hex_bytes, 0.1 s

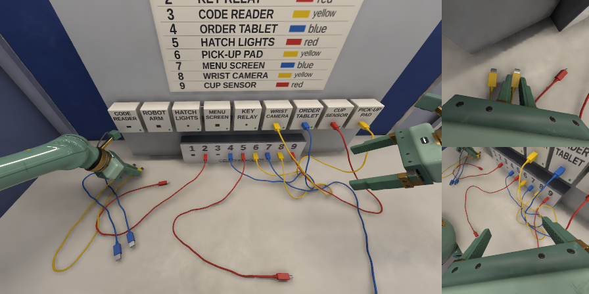R 307 286 236, -55 77 32, 51 0 86, 108. L -307 472 363, 32 87 38, 76 0 -65, 16. Base. Head -3 44. Camera 497, 0 70 72, 100 0 0

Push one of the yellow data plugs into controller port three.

80080080080080080004D82A8517AE7F3804817FFE800800800800800
